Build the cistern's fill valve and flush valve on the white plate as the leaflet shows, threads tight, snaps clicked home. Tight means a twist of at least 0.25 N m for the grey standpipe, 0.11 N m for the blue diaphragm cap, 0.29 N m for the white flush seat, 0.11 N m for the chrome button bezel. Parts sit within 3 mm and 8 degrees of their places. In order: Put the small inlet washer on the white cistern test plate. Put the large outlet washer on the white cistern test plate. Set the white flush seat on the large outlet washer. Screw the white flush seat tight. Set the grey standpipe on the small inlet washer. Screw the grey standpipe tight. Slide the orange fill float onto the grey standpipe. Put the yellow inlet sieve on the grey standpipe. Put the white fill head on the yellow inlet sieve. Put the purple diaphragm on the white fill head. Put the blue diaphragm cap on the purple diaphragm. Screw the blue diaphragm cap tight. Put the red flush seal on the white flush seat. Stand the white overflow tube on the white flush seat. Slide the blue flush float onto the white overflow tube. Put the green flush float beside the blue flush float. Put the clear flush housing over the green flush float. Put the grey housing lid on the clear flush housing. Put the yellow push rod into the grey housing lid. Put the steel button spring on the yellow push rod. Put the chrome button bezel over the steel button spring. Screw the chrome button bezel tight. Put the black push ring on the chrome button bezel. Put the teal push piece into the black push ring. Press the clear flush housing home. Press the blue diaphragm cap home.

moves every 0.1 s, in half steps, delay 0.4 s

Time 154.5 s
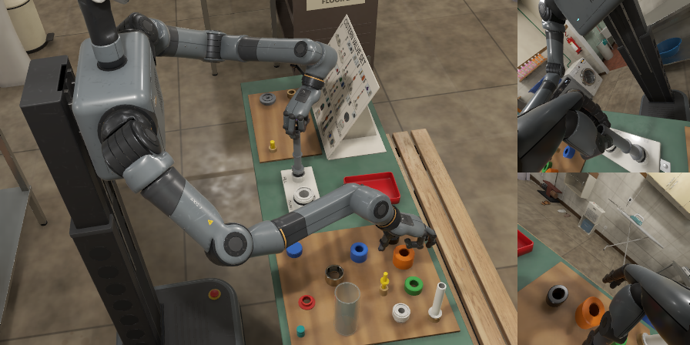C545 R573809486500600499599501516096t517487622i529606624m506607624r487540567e465753448 L508779567498600494560506580011t517468623i525440625m506440624r486458556e448742628

hold
L498500501500494500500t504475491i499514495m500514493
L498502501500490500500t501494499i500503499m500503499
L497502500502478499500t500501500i500499500m500499500
R499500498 L497502500500464500500t500501500i500498500m500498500
L497502500500438500500t501501500i500498500m500498500
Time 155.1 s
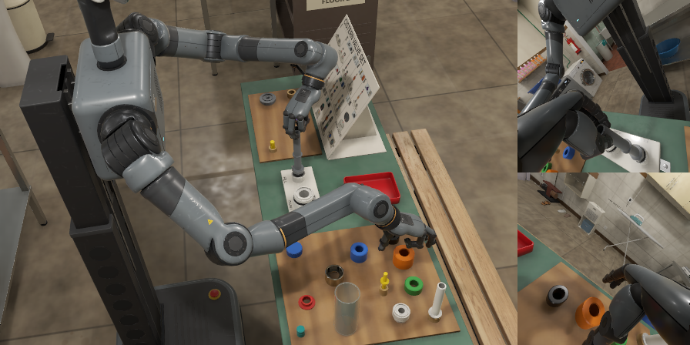C545 R573809486500600499599501516096t517487622i529606624m506607624r487540567e465753448 L508779567498600494559506580011t516468623i525440625m506440624r486458556e448742628

L497502500498414501500t501501500i500497500m500498500
L497498500498404501500t501505500i501493500m500494500r500501502
L497498500497402500500t501505500m500493500r500501505
L498498497497402500500t501504500r500501505e416530513
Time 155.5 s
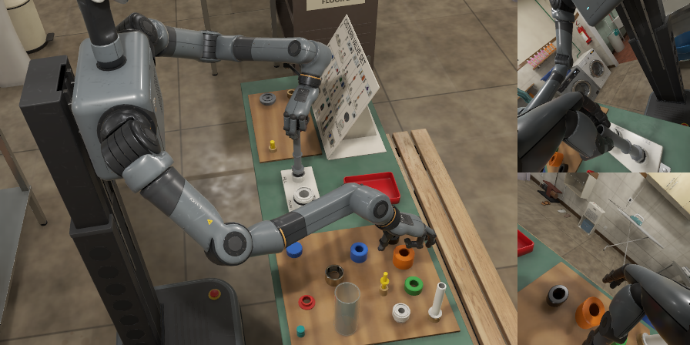C545 R573809486500600499599501516096t517487622i529606624m506607624r487540567e465753448 L508779567499600495534505594016t516471624i525438625m506438625r486458556e441745632

L498498497498402501500t500501500i500499500m500498500r500501506
L499498496498402501500m500501500r500501505e439544479
L502498496498402501500t500499500r500501505
L500498497498402501500
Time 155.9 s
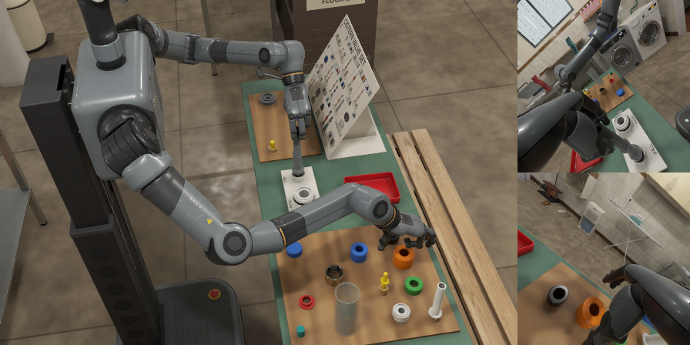C545 R573809486500600499599501516096t517487622i529606624m506607624r487540567e465753448 L508780568502600494465506593028t517476624i525431625m506431625r487459560e424750638

L500496497500402503500
L500496497500402503500
L503498498501402502500
L503498498502402503500
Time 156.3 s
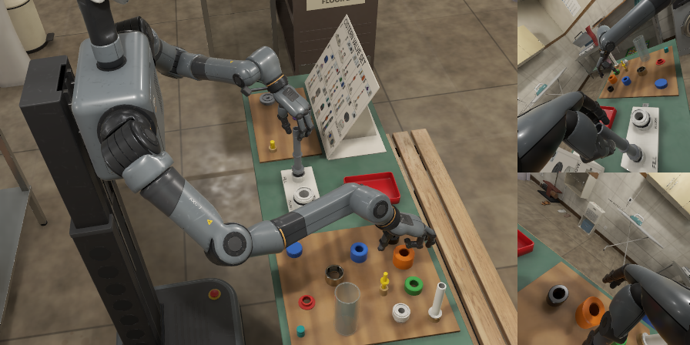C545 R573809486500600499599501516096t517487622i529606624m506607624r487540567e465753448 L508780569503600496412505547027t517475624i525431625m506432625r487460566e414760631

L503498498502402506500
L503496498502402506500
L503498498502408506500
L502498499502442503500
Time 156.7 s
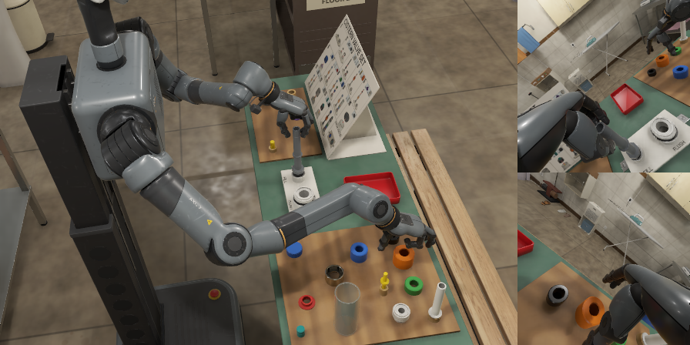C545 R573809486500600499599501516096t517487622i529606624m506607624r487540567e465753448 L507780569503600497401502486027t517475624i525431625m506432625r487460567e415768619

L500498500503478500500
hold
R500498503
R500498503
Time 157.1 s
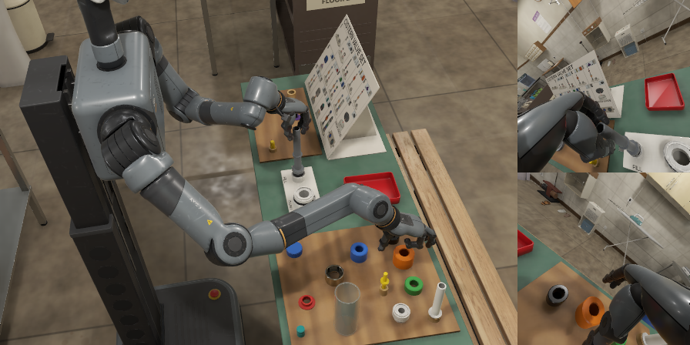C545 R573809485500600499599501516096t517487622i529606624m506607624r487540567e465753448 L507780569499600498431498428027t517475624i525432625m506432625r487460567e425773599

L500500500
R500500497
L500500500
Lt500497500i500504500m500504500
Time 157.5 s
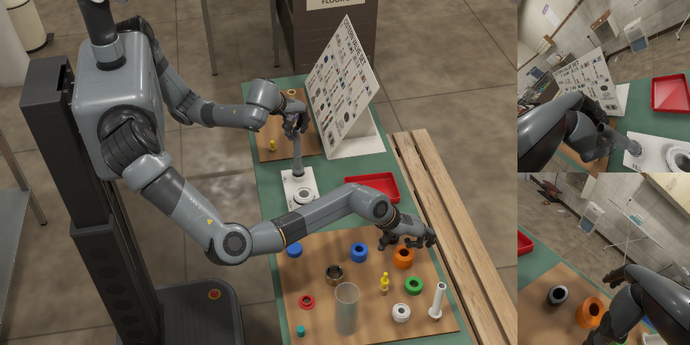C545 R573809486500600499599500516096t517487622i529606624m506607624r487540567e465753448 L506779569499600499434499425027t517475624i525432625m506432625r487460567e426773596

L500498500499502498500t500495500i499505500m500506500
L500498500500504500500i499506500
L500498500500504500500t500495500i499506500m500506500
L500498500500506500500t500496500i500501500m500506500
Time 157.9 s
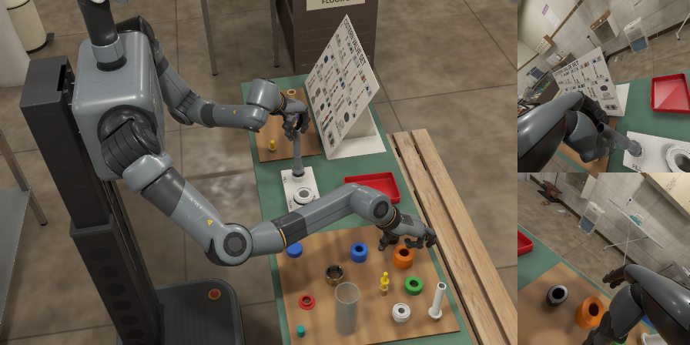C545 R573809486500600499599501516096t517487622i529606624m506607624r487540567e465753448 L507779569499600499434499425025t517474624i525432625m506432625r487460567e426773596

L500500500500508500500t500500499i500502500m500501500
L499500498500510500500t501484495i499510497m500507496r500500498
L499500498500518500500t503471488i499517494m500513493r500500497
L499500498500528500500m500513493
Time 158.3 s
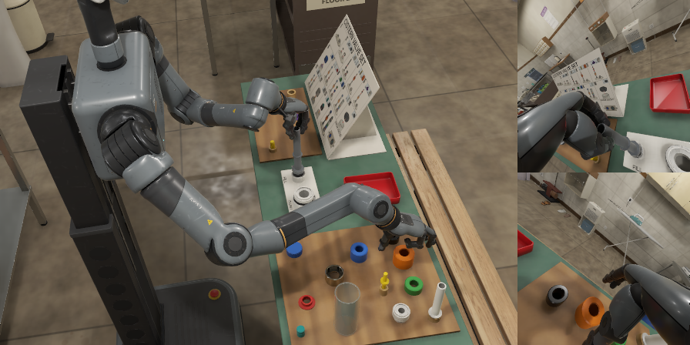C545 R573809486500600499599501516096t517487622i529606624m506607624r487540567e465753448 L507779569500600499431499427016t517470624i525437625m506439625r487460567e426773597

L497498500500544500500i499517494m500513494r500500497
L498500501500562500500r500500497
L498500501500580500500t504473488m500514493
L498500501498592501500t504469486i498519492m500516492r500500497
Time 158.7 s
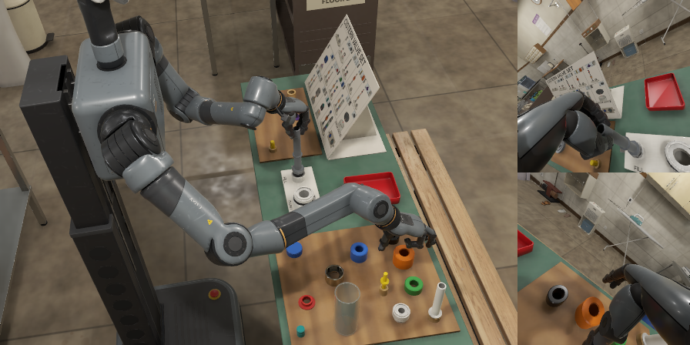C545 R573809486500600499599501516096t517487622i529606624m506607624r487540567e465753448 L507779569499600499422499437012t517468623i525438625m506439624r487460564e424772600

L500500503498598501500t505467485i498520492m500517492e473468583
L500500503498598501500t505464482i498522491m500519490r500500497
L500500503498598501500t506463482r500499498
L500500503498598501500r500499498
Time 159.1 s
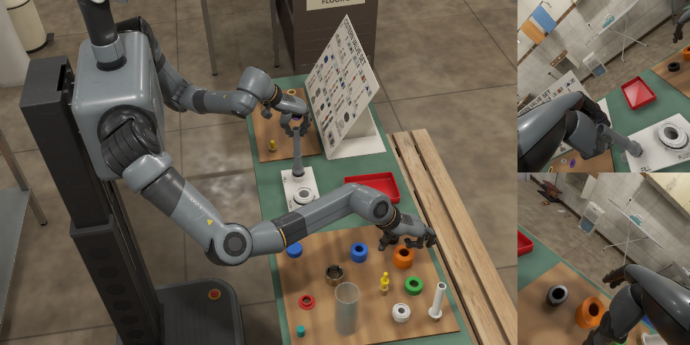C545 R573809486500600499599500516096t517487622i529606624m506607624r487540567e465753448 L508779569499600500401499488012t517467623i525438625m506439624r487460561e418770614

L500500503498598501500
R500500503 L501500504498598501500
L501500504498598501500r500499499e555460520
L501500504500600500500
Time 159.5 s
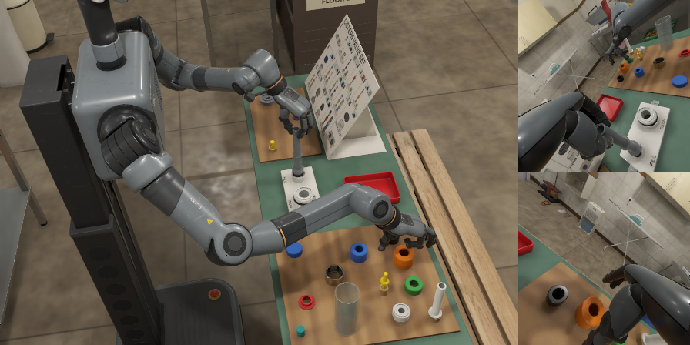C545 R573809486500600499599501516096t517487622i529606624m506607624r487540567e465753448 L508779569499600501414499550012t516467623i525439625m506439625r487459558e417763626

L502500503500600500500
L504500502501598502500
L503500500501598502500
L503500500501590502500
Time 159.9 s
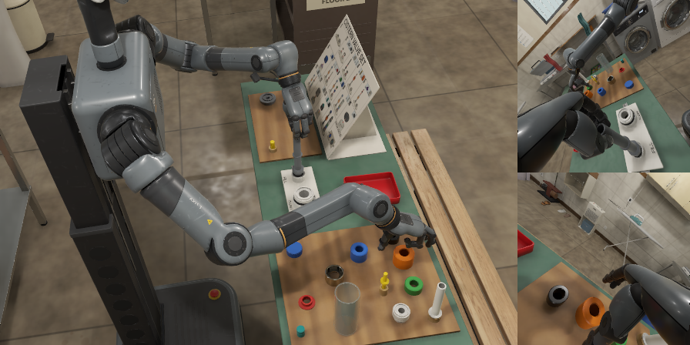C545 R573809486500600499599500516096t517487622i529606624m506607624r487540567e465753448 L509779568501600501478499598011t516467623i525438625m506439625r487458557e429752634

L503500500501556502500
R500500497 L502500499
hold
hold
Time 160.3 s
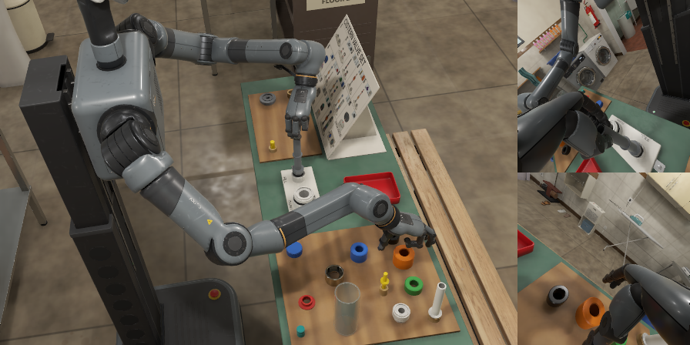C545 R573809486500600499599500516096t517487622i529606624m506607624r487540567e465753448 L508779567501600500547499588011t516467623i525438625m506439625r487458557e445745629

R500500500
hold
hold
Lt506465483i498521491r500499500
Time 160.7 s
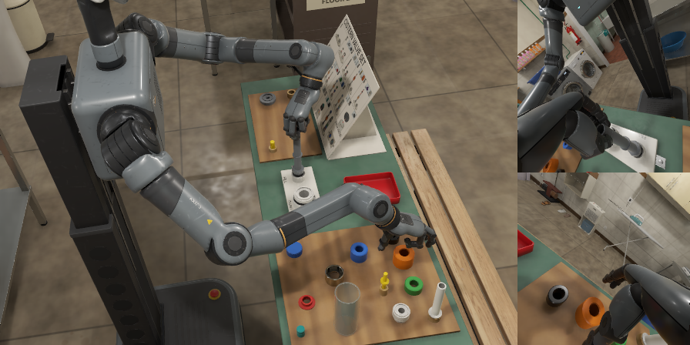C545 R573809486500600499599500516096t517487622i529606624m506607624r487540567e465753448 L508779567501600500554499584011t516467623i525438625m506439625r487458557e447744628

L500500500500498500500t503482494i499510497m500509496
L500500500500492500500t500501500i500499500m500500501r500501500
L500500500501478502500m500499500r500501500
L500500500500464500500t500501500i500498500m500498500
L498502501502434499500t500501500i500498500m500498500
L498500501502408499500t500503500i500497500m500497500e424532527
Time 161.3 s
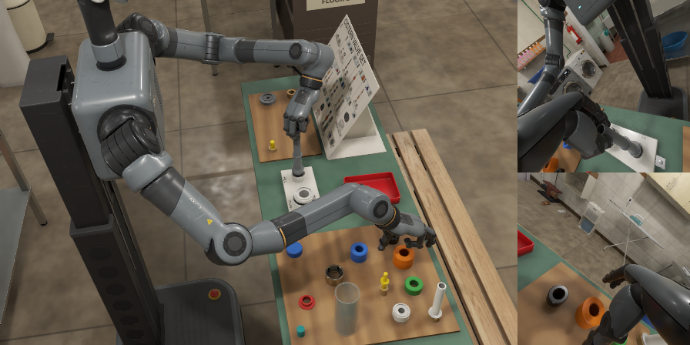C545 R573809486500600499599500516096t517487622i529606624m506607624r487540567e465753448 L508779567501600500553499585012t516467623i525438625m506439625r486457557e447744628

R500498503 L497500502500394500500t501506500i501495500m500494500r500501504
L497500502499392498500t501505500i500496499r500501505
L497500500499392498500i500498499r500500507e422538501
L496500498499392498500r500500506
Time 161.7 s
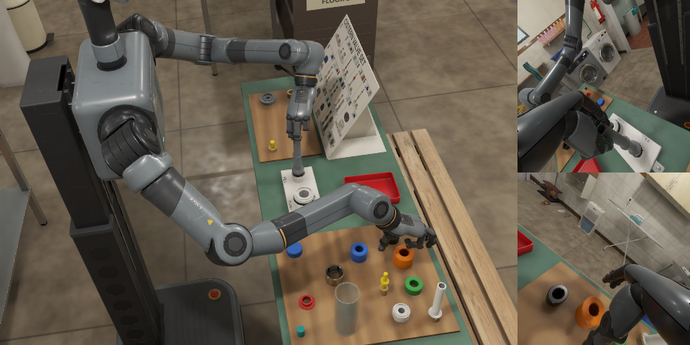C545 R573809486500600499599501516096t517487622i529606624m506607624r487540567e465753448 L509780567500600502508498600018t516470623i525434625m506437625r487458557e436748633

L498500497499392498500
R499500496 L498500494500392500500r500501503e469552446
L499500496500392500500
L499500496502392499500
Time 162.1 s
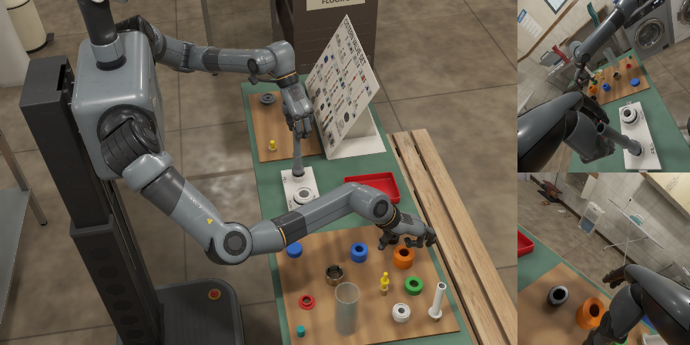C545 R573809486500600499599501516096t517487622i529606624m506607624r487540567e465753449 L508780569499600501434499575027t517475623i526431624m506432625r487459564e420756633

L499500496502392499500
L502500496502390499500
L502500496503390500500
L500500497503398500500
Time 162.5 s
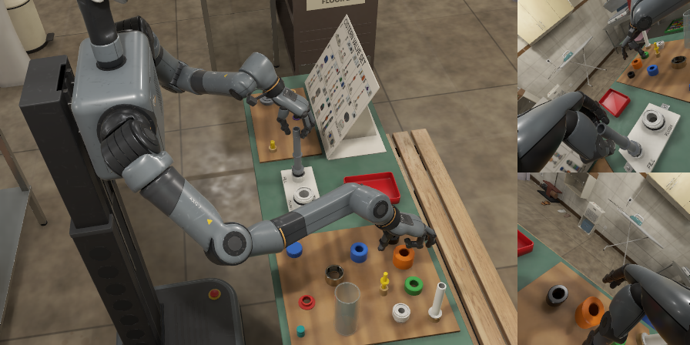C545 R573809486500600499599500516096t517487622i529606624m506607624r487540567e465753448 L508779569499600499401499515027t517475623i526431624m506431625r487460567e416764624

L499500496501436502500
hold
L498500501
hold
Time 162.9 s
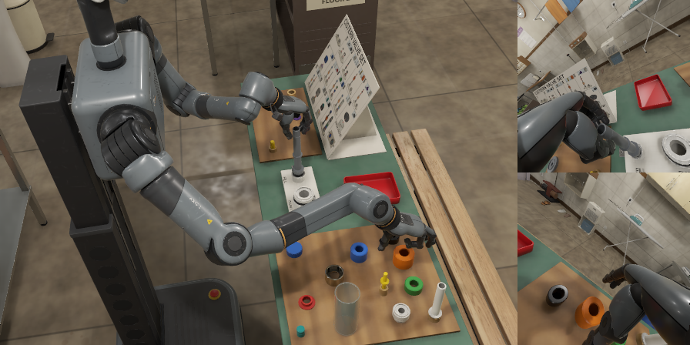C545 R573809486500600499599500516096t517487622i529606624m506607624r487540567e465753448 L507779569500600498421499439027t517475623i526431624m506431625r487460567e422772605

hold
hold
hold
hold
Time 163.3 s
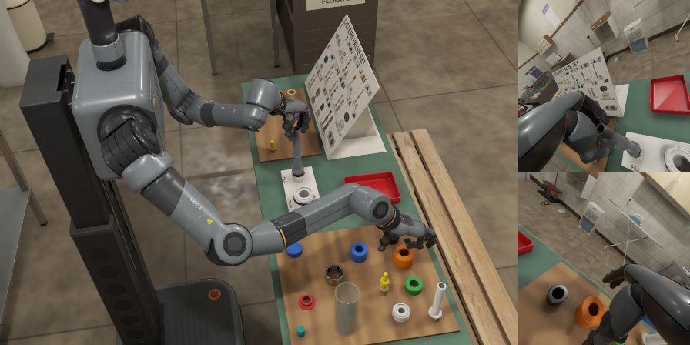C545 R573809485500600499599501516096t517487622i529606624m506607624r487540567e465753448 L507779569500600498434499425027t517475623i526431624m506431625r487460567e426772597

hold
Lt500498500i500501500m500503499
L500500500500504500500t500496500i500503500m500506499
R500500500 Lt500496500
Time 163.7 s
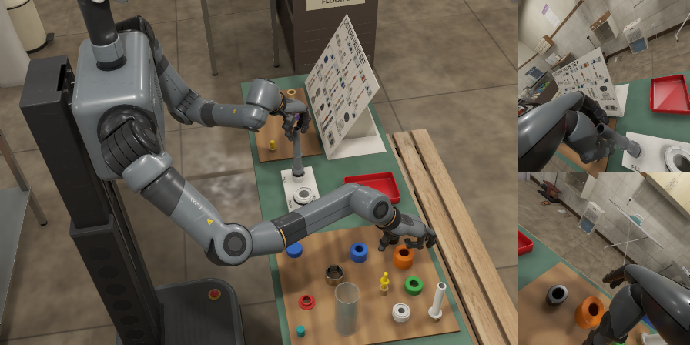C545 R573809485500600499599501516096t517487622i529606624m506607624r487540567e465753448 L507779569500600498433499425027t517475623i526431624m506431625r487460567e426772597

L500500500500504500500t500496500i500503500m500504500
L500500500500506500500t500497500i500503500m500499500
L500500500500510500500t500497500i500503500m500499500
L500500500500518500500t500497500i500503500
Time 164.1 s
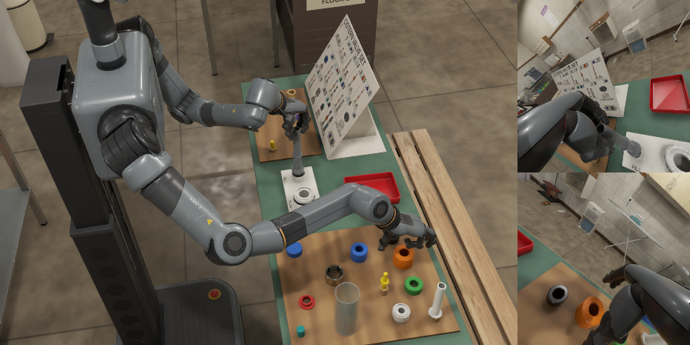C545 R573809485500600499599501516096t517487622i529606624m506607624r487540567e465753448 L507779569500600499432499427021t517472623i525433624m506436624r487460567e426772597

L500500500500528500500t500501500i500499500
L498500501500544500500t501489497i500504499m500506498r500500499
L500500503500558500500t502482494i499508498m500509497r500500497
L500500503500576500500t502481493i499509497m500509496
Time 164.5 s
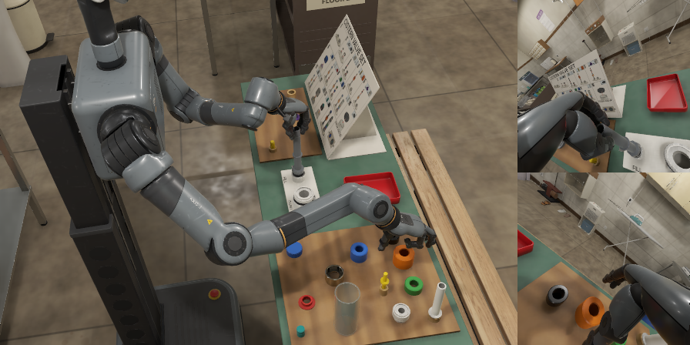C545 R573809486500600499599501516096t517487622i529606624m506607624r487540567e465753448 L507779569500600499428499431018t517470623i525436624m506435624r487460567e425772598

L500500503500592500500t501479492i499510497m500510496r500500497e470478582
L500500503498598501500t501476490i499511496m500511495r500500497
L502500503498600501500t502473488i499513495m500513494r500500497
L502500503497600500500t503469485i499515494m500515493r500500497
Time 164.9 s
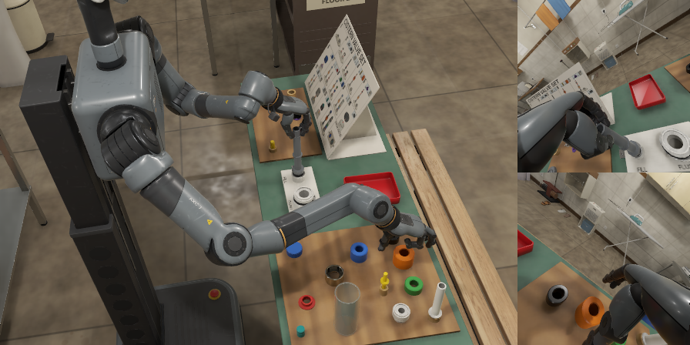C545 R573809486500600499599500516096t517487622i529606624m506607624r487540567e465753448 L507780569499600499405499469012t518467623i525438624m506438624r487460564e420771610

L502500503497598500500t503466483i499517494m500517492r500500497
L504500502498598501500
L504500502498598501500r500499498
L503500500498598501500r500499498e557458519
